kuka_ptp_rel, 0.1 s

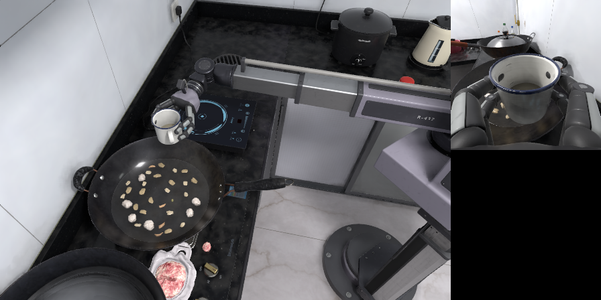R joints -42 156 191 75 -77 3, 554 760 240, -46 85 -24, 88 48 0, 69, tips 18 -44 146, 18 42 147, -18 44 146, -18 -45 146. Torso joints 778. Camera -148 974 974, 55 -33 -77, -53 -85 -2

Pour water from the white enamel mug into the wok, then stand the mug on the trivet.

PTP_REL {A1 1.09, A2 2.0, A3 1.9, A4 0.01, A5 -0.41, A6 -0.08}
GRIP(54.5)
